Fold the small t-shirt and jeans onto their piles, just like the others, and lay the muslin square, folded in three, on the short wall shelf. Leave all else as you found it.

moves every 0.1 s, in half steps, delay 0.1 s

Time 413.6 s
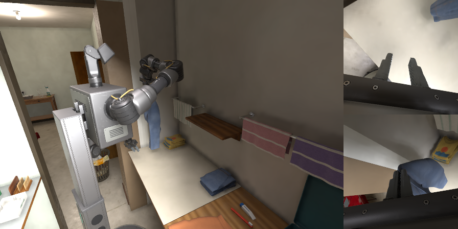C520 R448561586488564576586545475003e502524495 L408705585534590526590476463035e351651507

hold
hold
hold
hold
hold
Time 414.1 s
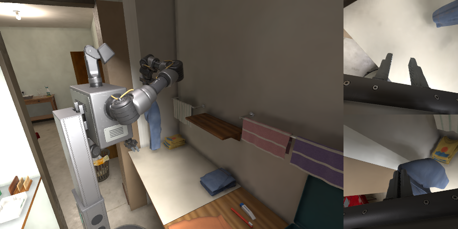C520 R448561586489564576586545475003e502524495 L408705585534590526590476463035e351651507

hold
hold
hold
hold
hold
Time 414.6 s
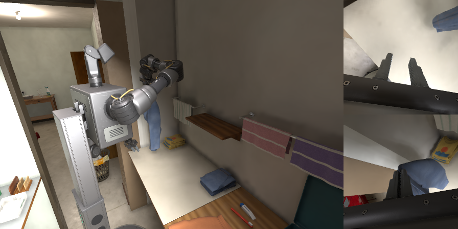C520 R448561586489564576586545475003e502524495 L408705585534590526590476463035e351651507

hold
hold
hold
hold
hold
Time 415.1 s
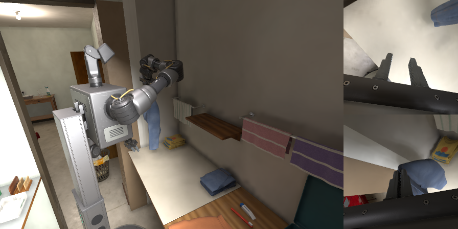C520 R448561586488564576586545475003e502524495 L408705585534590526590476463035e351651507

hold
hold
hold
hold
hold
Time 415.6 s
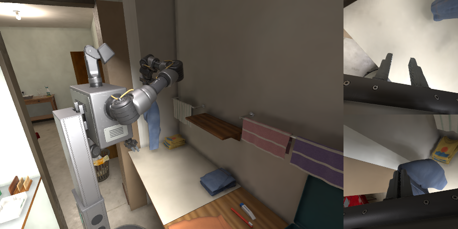C520 R448561586488564576586545475003e502524495 L408705585534590526590476463035e351651507

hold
R501508494501498498500
R501518489499498497500e504500497
R503528486495496497500
R504530482495496497500
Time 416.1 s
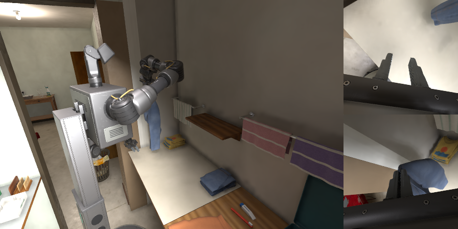C520 R448563585489565575586544475003e502524494 L408705585534590526590476463035e351651507

R508536479493494496500
R511540479493494496500
R510546476491494496500
R509550473492494494500
R508548470490494493500
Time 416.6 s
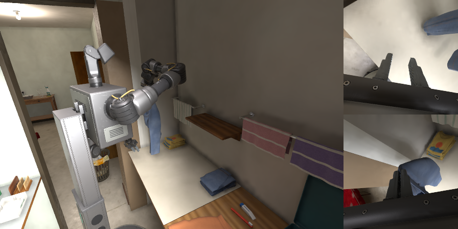C520 R450573580487570570589539476003e506529493 L408705585534590526590476463035e351651507

R512548468489494495500
R512548466489494495500
R514550462489494495500
R517550457489494495500e518512487
R521554453487494494500
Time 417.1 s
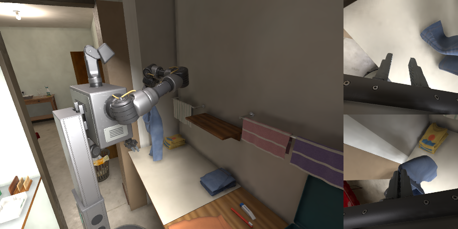C520 R453586572488577563592533478003e510534491 L408705585534590526590476463035e351651507

R521558450486492493500
R521562445484492492500
R523566440484492492500
R525566436484492492500
R529568434482492491500
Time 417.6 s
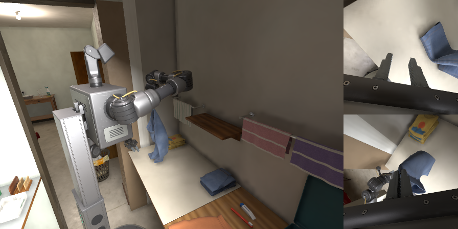C520 R458601559489585552595524480003e516540487 L408705585534590526590476463035e351651507

R529566434482492491500
R529566434482492491500
R527566428481492493500e521508477
R527564428483492494500e516494477
R528564427484494492500e518502478
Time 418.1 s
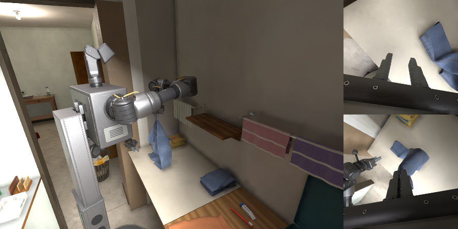C520 R465617542492592538598515484003e521544482 L408705585534590526590476463035e351651507

R527564428484494492500e519520480
R526564430485494495500
R527562433485496495500
R526562435487496496500
R524560438489498495500
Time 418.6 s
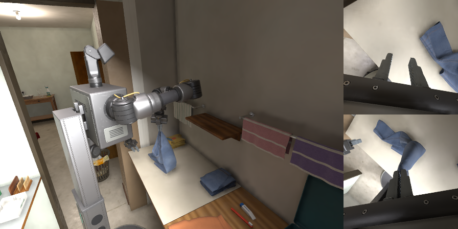C520 R472633525496596526599508487003e525551477 L408705585534590526590476463035e351652506

R523558440491498496500
R521556441491500496500
R521554441490500497500
R520556438492500498500
R521560436492500498500
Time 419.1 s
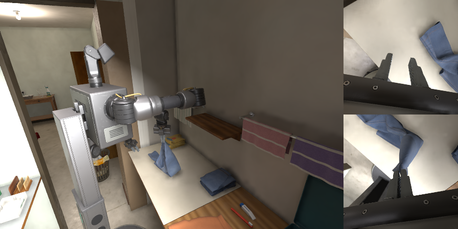C520 R478647511498598518599504488003e530562470 L408705585534590526590476463035e351652506

R521562435493500496500e513544464
R520560434493500496500e512542463
R519556436493500496500e514542458
R520554438495500497500e513544451
R521552439495500497500
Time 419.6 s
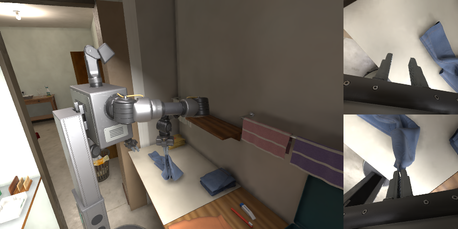C520 R483664493501599512599501487003e533573460 L408704585534590526590476463035e351651507

R521550436495500497500
R517548439495500497500
R513544446496500498500
R512538454496500498500
R511530461496500498500
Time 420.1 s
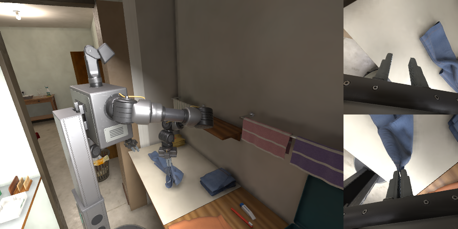C520 R487674481502600509599499488003e535582447 L408704585534590526590476463035e351651507

R509526469e498526463
R505522476498500499500
R503514486
hold
hold
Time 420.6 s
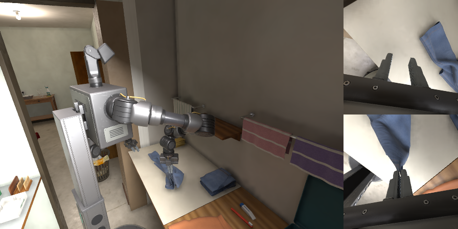C520 R489680474503600507599498488003e535586441 L408704585534590526590476463035e351651507

hold
hold
R503508490
R504520478500498500500
R507530463499496502500
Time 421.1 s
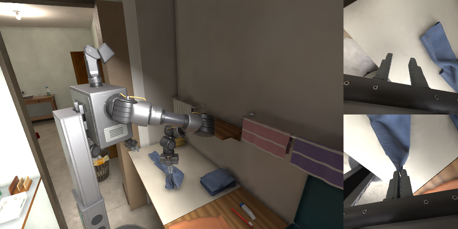C520 R489680474503600507599498488003e535588438 L408705585534590526590476463035e351651507

R511536456499494502500
R512542450500494500500
R513546446500492500500
R514548445502492501500
R516548445502492501500
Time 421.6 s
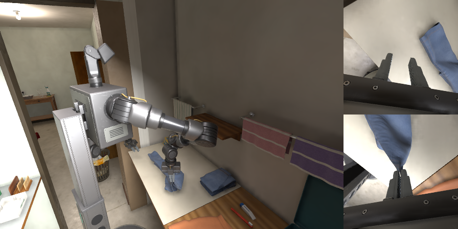C520 R492690462502600506600499493003e534593421 L408705585534590526590476463035e351651507

R512546448502494501500
R511542452500494500500
R510538458502494501500
R510536462502494501500e490502457
R509536464504496502500
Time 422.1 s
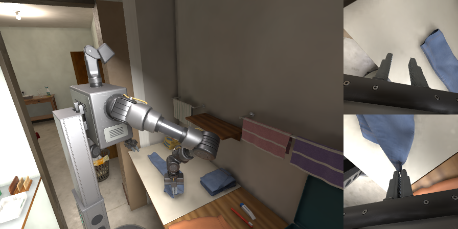C520 R495701451501600507600499499003e531596406 L408704585534590526590476463035e351651507

R509538464504496502500
R510536467506496501500
R511534470506494501500
R509530473506496501500
R507528477504496500500
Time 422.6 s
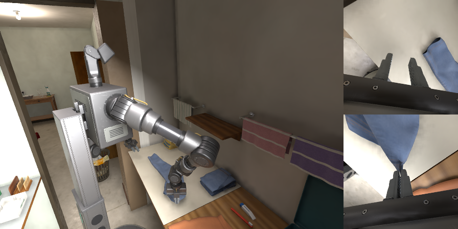C520 R497710443499599511600501503003e528597397 L408704585534590526590476463035e351651507

R505524480504498500500
R503518486
R502510492502498501500
hold
R501500498
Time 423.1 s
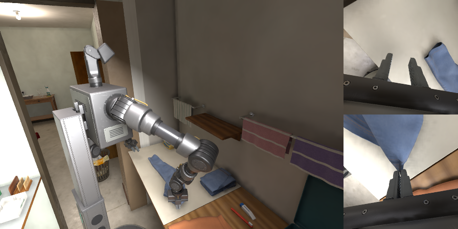C520 R498715439498599514600501505003e526598395 L408704585534590526590476463035e351651507

hold
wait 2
R504490502500502500500
R510480507
R517468511500504500500
R521462513
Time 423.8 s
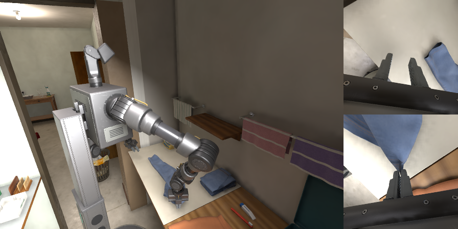C520 R499712440499599514600501504003e527596394 L408704585534590526590476463035e351651507

R522454513498504499500
R525450517498506499500e515466501
R524450519500506500500e514466503
R526454520500506500500
R529458519500506500500
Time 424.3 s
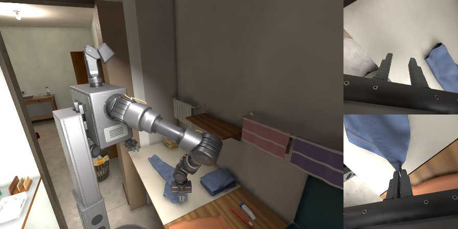C520 R505701444499599514600501500003e530588393 L408705585534590526590476463035e351651507

R530464520500506500500
R531472518500506500500
R532480521499506497500
R533490523499508497500
R530498524501508498500
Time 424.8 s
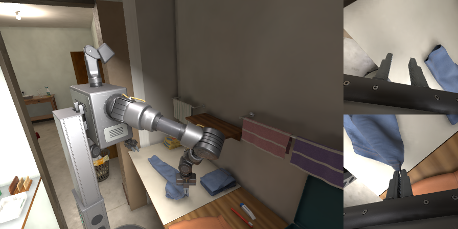C520 R513694449501599514600500495003e532584395 L408704585534590526590476463035e351651507

R533502528501508498500
R534502530501508498500
R538500532501508498500
R538502530501510498500e509498527
R540502531504510497500e508498529
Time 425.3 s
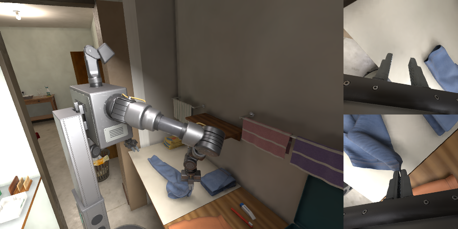C520 R521694456503599514599499488003e534584400 L408704585534590526590476463035e351651507

R539504533504510497500e507500526
R537504529502510496500
R533506528501510498500
R529506523501508498500
R527508518501508498500
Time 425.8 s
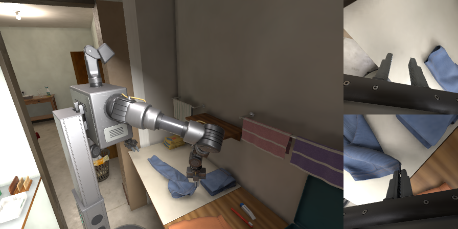C520 R531695464506599516598497479003e535585406 L408704585534590526590476463035e351651507

R524512514501508498500
R521520511501506498500
R519532507499506497500
R520542505499506497500
R519548507501506498500
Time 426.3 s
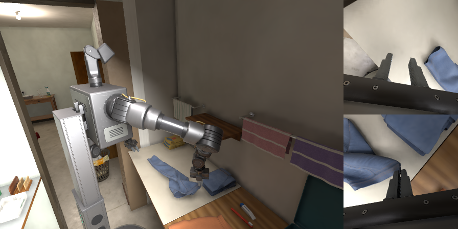C520 R536700466508598515596496474003e534589411 L408704585534590526590476463035e351651507

R519550507500506500500
R517550506500506500500
R513548504499506497500
R511540501e493524523
R508528502
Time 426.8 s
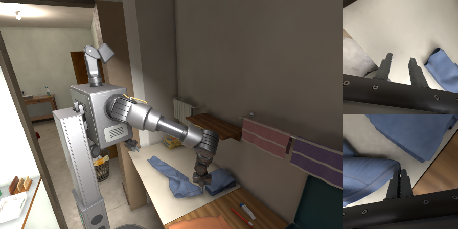C520 R540713467510598515595495469003e532597416 L408704585534590526590476463035e351651507

R506514501500502500500
hold
R500500500
hold
hold
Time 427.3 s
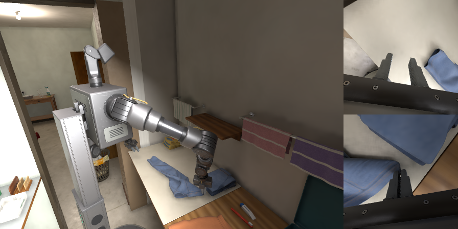C520 R541715468510598515595495468003e532598418 L408704585534590526590476463035e351651507

L511498496498494499500
L521494493494490499503
L534490490492484498500
L540486491490480497494
L546484489490476497500
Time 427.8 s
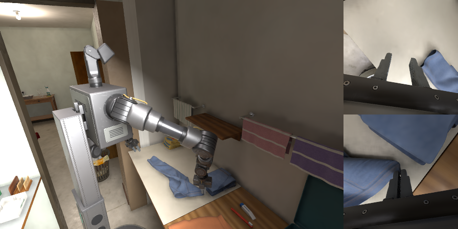C520 R540715467510598515595495468003e532598418 L413703584533591525592474472038e354652506

L550482489488474496493
L554482487487472496500
R500500500 L556482486486470497500
L560482483486470497500
L558484482487472498500
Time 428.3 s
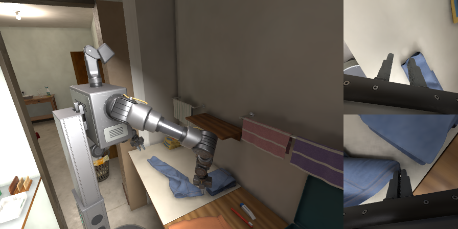C520 R541716467510598515595495468003e532598418 L426699581530593522595470497031e356653513

L556488481488474496503
L554492482490476497500
L552500481489476499496
L555504480491476500500
L556508477492476503500
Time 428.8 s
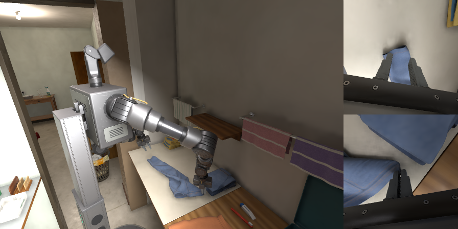C520 R540716467510598515595495468003e532598418 L439697576527594520593469521034e360653525

L559512471492476503500
L559514471491476504500
L561516468489476504500
L563518469491476504500
L561520468491478504500
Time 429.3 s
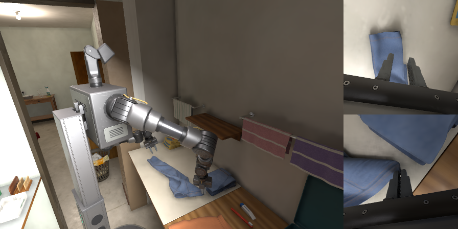C520 R540716468510598514595495468003e532598418 L454701570520596518587474542030e373651533

L555518471493478505500
L549516473494480504500
L544516475494482504500
L539516475494484504500
L532512480495488502500
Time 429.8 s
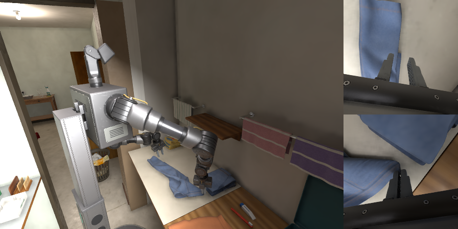C520 R541716468510598515595495468003e532598418 L466705563513598515579481558030e388647532

L525508486497490501500
L513504491
L504500496499498502500
hold
hold
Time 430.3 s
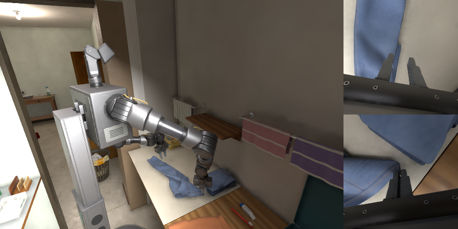C520 R541716467510598515595495468003e532598418 L471707560511598514576483563030e392646531

hold
hold
Le492502507
hold
L500504504
L505510507498498504500e511494505
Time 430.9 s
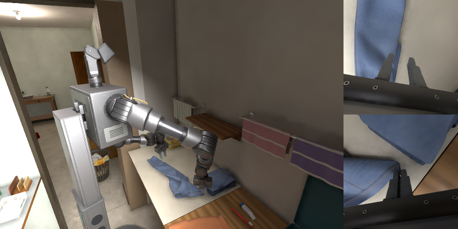C520 R541716467510598515595495468003e532598418 L471707560511598514576483563030e392646532

L506514505497498505500e516492508
L505508503e508494511
Le498500508
L503504504497500501504
L507514508496498504500
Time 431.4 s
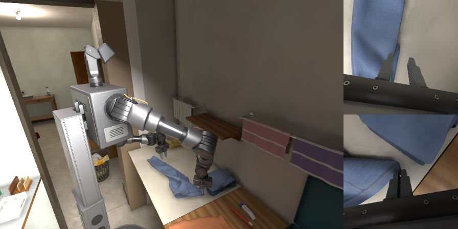C520 R541716467510598515595495468003e532598418 L472709561508599513576486563030e394645534

L514524512495496511500
L517530511494496513500e549474518
L517530511495498511500e546472521
L512528508495498506500e538476517
L507524504496498504500
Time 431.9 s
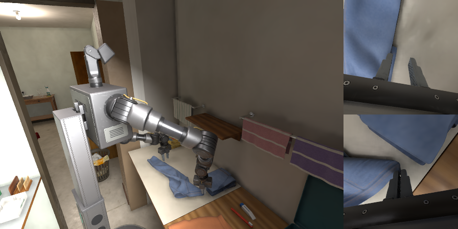C520 R541716467510598515595495468003e532598418 L475715563500600508575495566034e405639537

L501520503498498504503
L500516500500500500500
L500514500
L500514500500500500495
L500510500500500500500e503496508
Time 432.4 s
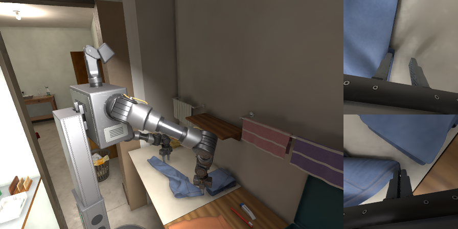C520 R541716467510598515595495468003e532598418 L476720564498600507575497566037e408637538

L498506499e498500508
Le493504505
L496502496
L493502492
L489502490
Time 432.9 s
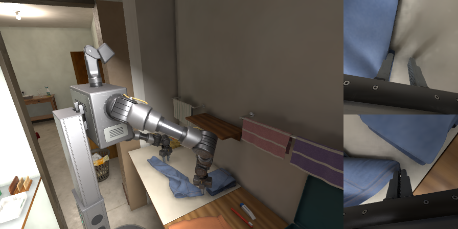C520 R541716467510598515595495468003e532598418 L475721563498600507575497566032e407637539

L487500489
L486500488
L484500487
L487500491
L488502492
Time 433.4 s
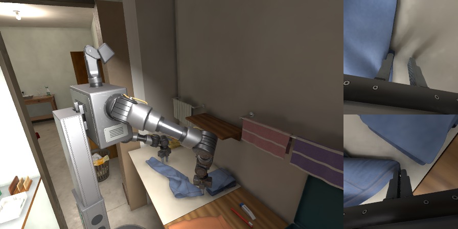C520 R541716467510598515595495468003e532598418 L472721561498600507575497566032e402640537

hold
L496500498
L498500499
hold
hold
L500498500
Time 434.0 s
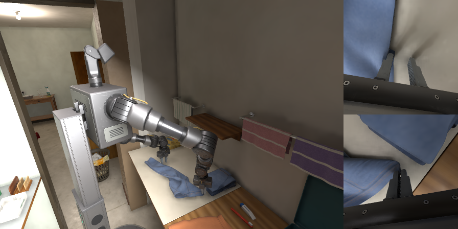C520 R541716467510598515595495468003e532598418 L471721560498600507575497566032e401641536

L500496500
L498494499
L496494498
L494496495
L491498491
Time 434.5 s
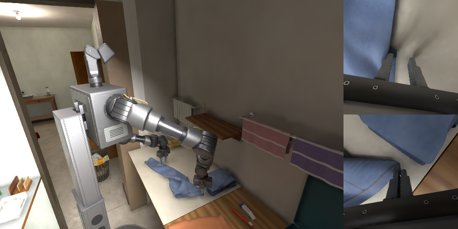C520 R541716467510598515595495468003e532598418 L470720559498600507575497566032e400642536

L487500487
L485502486
L484502487
L487502491
L491502496
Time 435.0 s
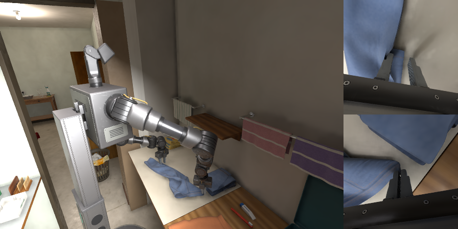C520 R541716467510598515595495468003e532598418 L467720556498600507575497566032e396644534

L496504498
L500506500
L501508498
hold
hold
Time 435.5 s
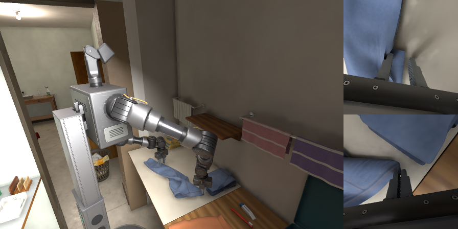C520 R540715467510598515595495468003e532598418 L467721556498600507575497566032e396644534

hold
L498506499499500502503
L496506498497500505494
L496506498496500507500
L495506497497500505489
L496506498
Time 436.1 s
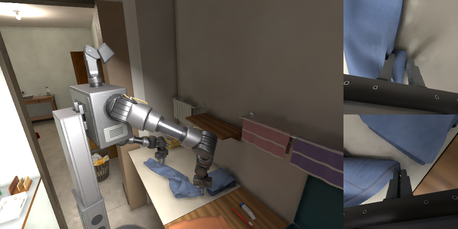C520 R540716467510598515595495468003e532598418 L466721555495600505575501566022e398643534

L495506497500500500491
L494504495
L493504496501500498497
L494506495502500496500
L494506495502500496497
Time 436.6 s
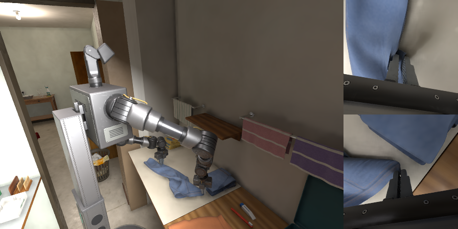C520 R540716467510598515595495468003e532598418 L465721555495600505575501566010e396644533

L492506494504500497500
L491506496
L491506496501500498500
L493506496501500498500
hold
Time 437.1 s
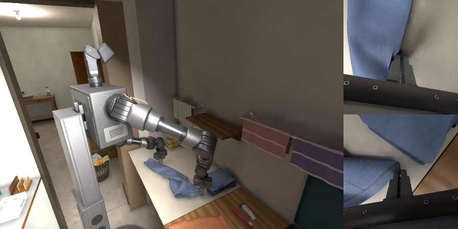C520 R541716467510598515595495468003e532598418 L464721553497600506575498566004e393645533

L495506497
L495506497500500500500
hold
hold
L496506500
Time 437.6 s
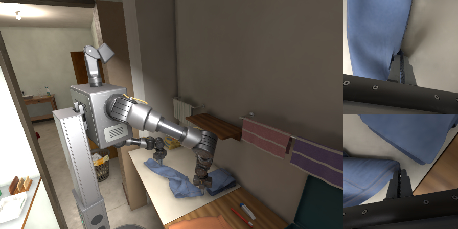C520 R541716467510598515595495468003e532598418 L464721553498600507575497567004e392646532

L500502504500502500500
L504498509501502498500
L513490515502502496500
L517480520504502497500
L522474522504504497500
L521474521504504497500
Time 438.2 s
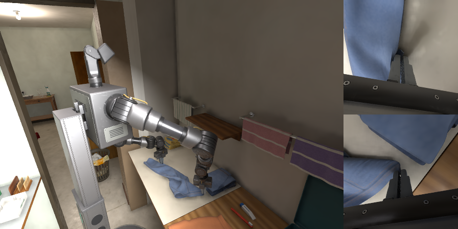C520 R541716467510598515595495468003e532598418 L468717557501600509576494564004e393645534

L518476518504504496500
L513482515
hold
L502496505
hold
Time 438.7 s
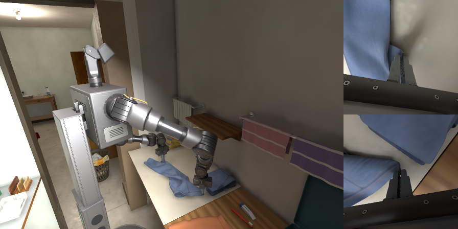C520 R541716467510598515595495468003e532598418 L470714560502599510577492563004e395644536

hold
L500500500
L502500501
R500496500 L507498508501500498500e504498511
R500494500500498500500 L516496517502502496500
R499490502 L525494526503502495500
R496486503500496500500 L532492529504502493500
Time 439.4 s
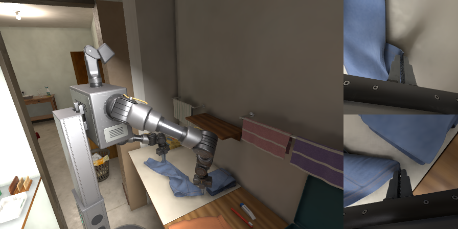C520 R540715468510598515595495469003e532598417 L473714562504599511577490563004e396643538

R496484503 L538488537504502493500
R497482501498496499500 L540486540504504493500
R496480503498496499500 L541486543504504491500
R497476505498494499500 L541486543504504491500
R496476504 L538484541505502489500
